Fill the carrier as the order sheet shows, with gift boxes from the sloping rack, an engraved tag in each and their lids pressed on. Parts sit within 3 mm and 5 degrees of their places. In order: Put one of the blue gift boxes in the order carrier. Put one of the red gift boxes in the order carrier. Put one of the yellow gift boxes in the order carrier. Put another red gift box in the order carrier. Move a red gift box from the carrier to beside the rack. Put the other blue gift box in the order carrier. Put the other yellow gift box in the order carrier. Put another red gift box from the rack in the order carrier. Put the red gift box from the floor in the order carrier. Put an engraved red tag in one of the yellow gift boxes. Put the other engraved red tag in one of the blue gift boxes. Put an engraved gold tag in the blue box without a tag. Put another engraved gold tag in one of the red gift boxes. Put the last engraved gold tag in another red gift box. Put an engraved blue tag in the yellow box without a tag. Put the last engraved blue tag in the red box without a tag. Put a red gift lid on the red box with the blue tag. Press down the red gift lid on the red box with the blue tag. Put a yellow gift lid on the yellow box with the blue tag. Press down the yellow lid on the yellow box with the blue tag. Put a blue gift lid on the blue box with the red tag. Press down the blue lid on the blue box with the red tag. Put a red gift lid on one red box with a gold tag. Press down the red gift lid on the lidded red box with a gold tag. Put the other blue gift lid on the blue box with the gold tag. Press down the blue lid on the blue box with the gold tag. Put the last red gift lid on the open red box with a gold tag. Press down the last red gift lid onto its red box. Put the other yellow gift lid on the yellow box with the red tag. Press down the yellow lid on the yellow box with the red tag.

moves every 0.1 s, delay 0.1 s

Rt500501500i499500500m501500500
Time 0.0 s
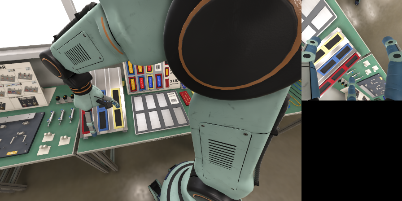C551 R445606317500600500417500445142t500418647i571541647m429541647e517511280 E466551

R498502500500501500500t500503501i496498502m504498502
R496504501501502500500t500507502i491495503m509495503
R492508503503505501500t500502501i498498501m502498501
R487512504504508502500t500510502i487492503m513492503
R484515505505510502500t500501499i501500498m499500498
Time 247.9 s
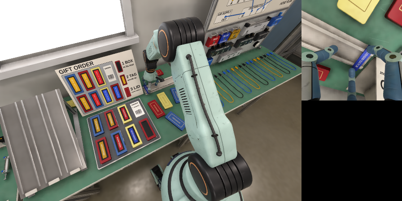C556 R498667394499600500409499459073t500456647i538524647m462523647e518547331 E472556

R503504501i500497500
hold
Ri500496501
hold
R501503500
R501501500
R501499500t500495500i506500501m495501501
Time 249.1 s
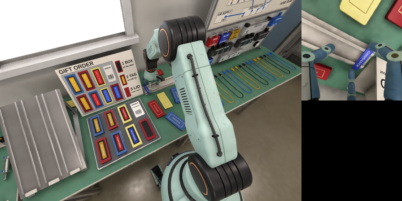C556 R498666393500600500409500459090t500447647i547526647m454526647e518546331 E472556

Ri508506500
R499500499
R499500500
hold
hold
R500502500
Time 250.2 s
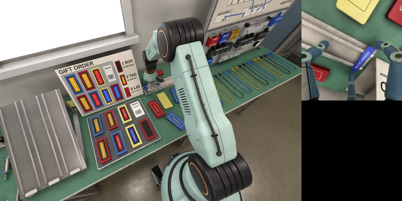C556 R498668393500600500409500459113t500435647i556532647m444532647e518547331 E472556

hold
R500501499
Rt500507500i496497500m505498500
Ri492495500m508496500
Ri497498500m504498500
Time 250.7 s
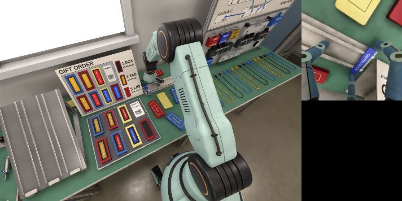C556 R498669393500600500409500459111t500437647i555532647m445532647e518547331 E472556

Rt500501500i497498500m504498500
Ri501501500m499501500
Rt500501500
Rt500503500
Rt500502500i495498500m505497500
Rt500504500i492495500m509495500
Ri492495500
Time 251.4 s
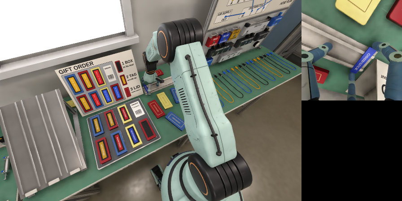C556 R498669393500600500409500459099t500444647i551529647m449529647e518547331 E472556

Rt500503500i492496500m508496500
Rt500502500m508497500
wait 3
Rt500497500i498502500m502502500
Ri497502500
Ri497503500m503503500
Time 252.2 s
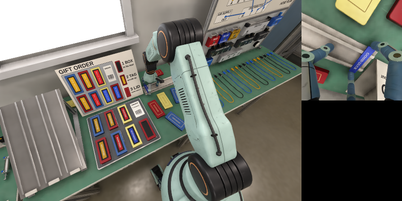C556 R498669393500600500409500459096t500446647i551527647m450527647e518547331 E472556

Ri496502500
Ri495501500m504501500
Rm505500500
Ri495499500
Ri494498500m506499500
hold
R500498501
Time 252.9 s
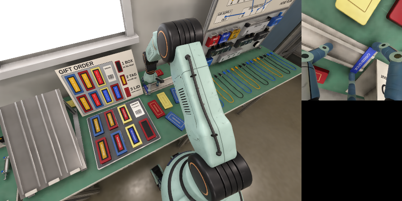C556 R498669393500600500409500459098t500445647i550529647m450529647e518547331 E472556

R500497501i493498500m507498500
R500495500
R500494499m508498500
R500495500i492498500
R500496500m508498500
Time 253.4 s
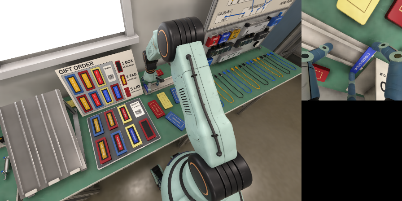C556 R498667393500600500409500459098t500445647i550529646m450529646e518546331 E472556

R500497500i492497500m509498500
Ri491497500m509497500
hold
Rm510497500
Ri490498500
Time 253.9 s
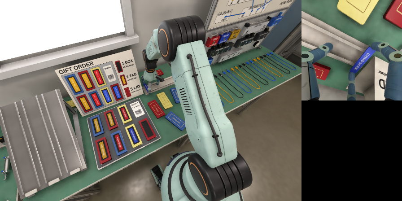C556 R498666393500600500409500459097t500445647i550528646m450528646e518546330 E472556

R500497499
R501494497
R503490494i489498500m511498500
R504487490
R506488485500499500500
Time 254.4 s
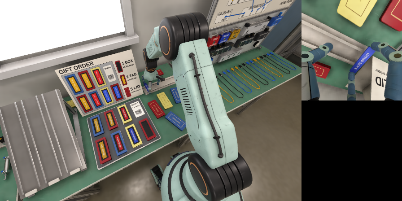C556 R499662391500600500409500459094t500445647i548527647m452528647e519543329 E472556

R508491480i501500500m499500500
R510494475i507502500m493501500
R511495470500499500500
R511497467499498500500i505501500m495501500
R509498465
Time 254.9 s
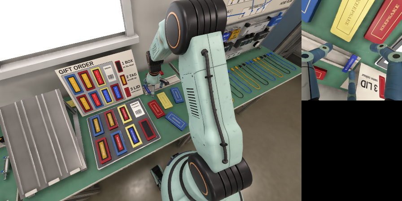C556 R504658377499600501410500457093t500444647i546528647m454527647e521533321 E472556

R506499465
R502498464500499499500
R499499464
R497499463
R496499461
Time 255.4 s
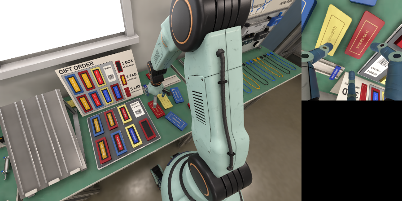C556 R505658358500600501410501456094t500444647i548527647m452527647e522525311 E472556

R495498461
R494498461
R494499461
R494500461
R494500462
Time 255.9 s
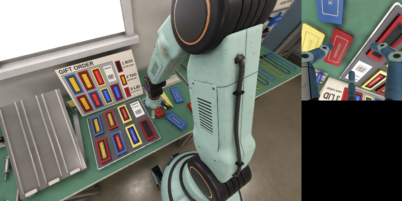C556 R502657336500600501410501456094t500444647i548527647m452527647e522518300 E472556

R495499465
R496499469
R497501476
R497504482
R498508489
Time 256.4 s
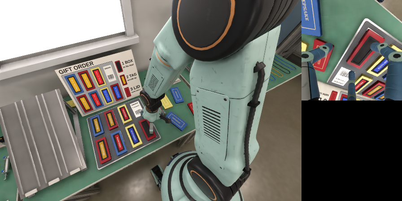C556 R500657319500600501410501456094t500444647i548527647m452527647e521514293 E472556

R499511494
R500510498
R500508500
R500505500
hold
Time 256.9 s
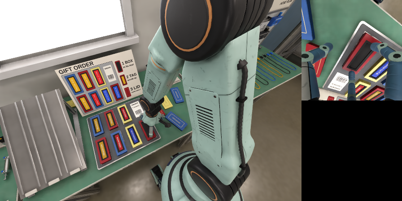C556 R500662317500600500410500456094t500444647i548527647m452527647e518517295 E472556

R500500500
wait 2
R500497502
R500493505
R501488511
R502486516
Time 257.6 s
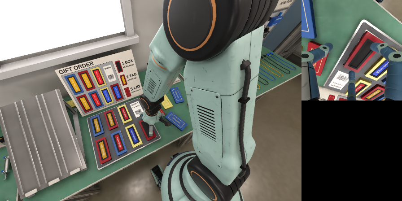C556 R500660319500600500410500456094t500444647i548527647m452527647e518516295 E472556

R504489522
R504493529
R505497536
R506499539
R506500540
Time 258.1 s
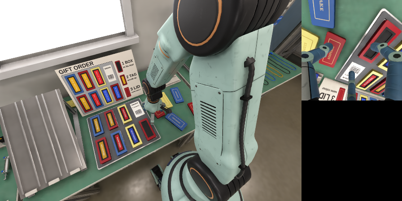C556 R502656334500600500410500456094t500444647i548527647m452527647e522516297 E472556

R506499540
R507499541
R507499540
R506498540
R506498540
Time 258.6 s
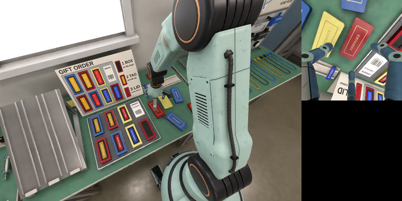C556 R505655356500600500410500456094t500444647i548527647m452527647e523522307 E472556

R505499535
R504499528
R503500518
R502500511
R500500505
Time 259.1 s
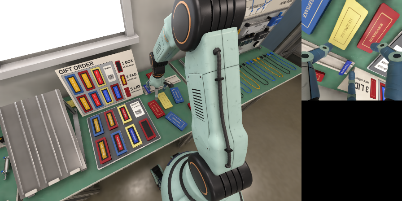C556 R508655371500600500410500456094t500444647i548527647m452527647e524527315 E472556

hold
R500500500
hold
Rt500499500i501501500m499501500
R498501503
R496502508t500497500i503502500m497502500
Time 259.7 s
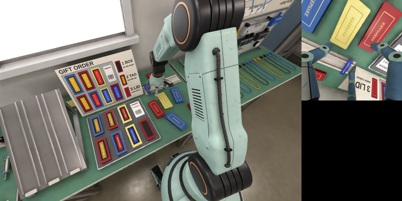C556 R508654372500600500410500456095t500444647i548528647m452528647e524528316 E472556

R494504515
R491504522t500495500i504503500m496502500
R489505526i503502500m497502500
R488505527t500495500i504502500m496502500
R488506526500499501500m496502500
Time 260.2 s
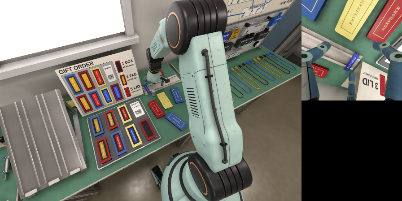C556 R503657383500600500410500456105t500439647i552531647m448530647e522533321 E472556

R489508524t500497500i503502500
R492510518m498501500
R494511511501500500500
R497511506
R499511504
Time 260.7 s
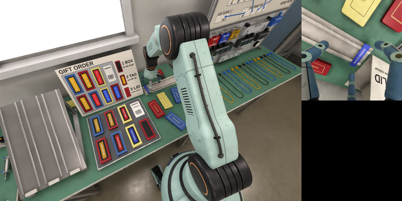C556 R499662392500600500411500455113t500435647i556532647m444532647e519543329 E472556

R500510502
R500508500
hold
hold
hold
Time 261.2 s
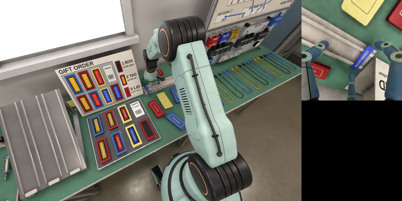C556 R498666393500600500411500455113t500435647i556532647m444532647e518546331 E472556

R500502501
R499504501
R499505500
R499505500
R500505500
R500504500
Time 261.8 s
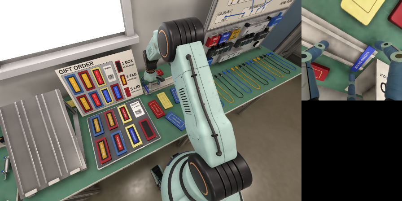C556 R498668393500600500411500455113t500435647i556532647m444532647e518547331 E472556

R500503500
hold
hold
Rt500506500i496497500m504498500
hold
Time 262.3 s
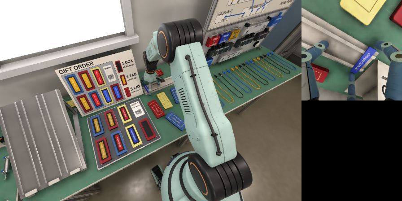C556 R498669393500600500411500455113t500435647i556532647m444532647e518548332 E472556

Rm504498500
Ri496498500m504498500
Ri496498500m504498500
Rt500501500
Rt500503500i500501500m499500500
Rt500499500i498499500m502499500
Rt500503500i493496500m507497500
Rt500504500i491495500m509496500
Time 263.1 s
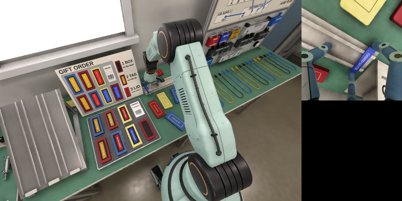C556 R498669393500600500411500455101t500443647i551529647m449529647e518548332 E472556

Rt500505500i491496500m509495500
Rm509496500
hold
R502500501
R505500503
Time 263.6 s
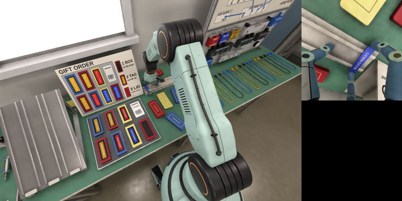C556 R498669393500600500411500455094t500447647i550526647m450526647e518548332 E472556

R508500504t500498500i498502500m502502500
R509500504m503503500
R509500505t500498500i497502500
R509500505i496501500m504502500
R508500504
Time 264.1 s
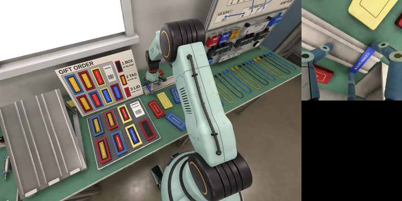C556 R502669395500600500411500455097t500445647i551528646m450528646e520548333 E472556

R507500503i495500500m505500500
R504500502
Ri494500500m505499500
Ri494499500m506498500
hold
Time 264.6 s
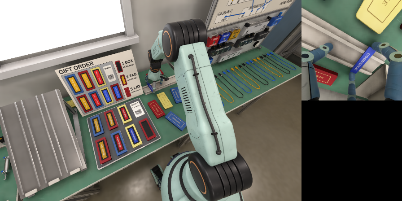C556 R505669397500600500411500455098t500445647i550529646m450530646e521549333 E472556

Rt500492500i500503501m500502501
Ri501503501m499503501
Ri502503501m498503501
hold
Ri502500500m498500500
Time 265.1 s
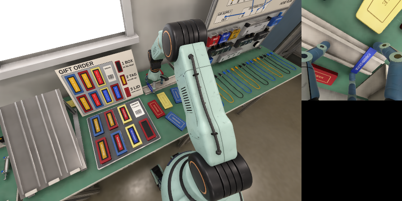C556 R505669397500600500411500455107t500438647i552532647m448532647e521549333 E472556

Ri502499499
R500499500m498499499
R500496500
R500493500t500501500i500499500
R500491500m501500500
R498491499t500505500i495497500m505497500
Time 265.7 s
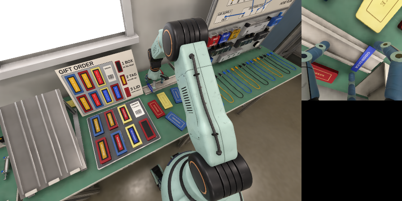C556 R505667397500600500411500455109t500437647i554531647m446531646e521548333 E472556

R496495498
R494498497t500510500i491495500m509495500
R492500496t500509500i495498500m505497500
R492500496i491495500m509495500
R492500496t500505500i490494498m510494498
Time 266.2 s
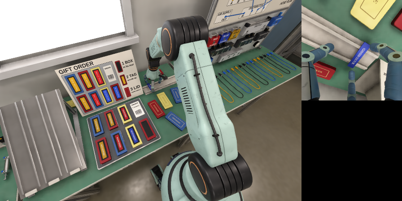C556 R502665395500600500411500455089t500448647i546527647m454527646e520546331 E472556

R492500496t500505499i490494495m510494495
R492500496t500508497i490494491m510494491
R493500496t500512491i490495488m510494488
R494500496t500512489i495497493m504498494
R494501496t500511489i496498495m504498495
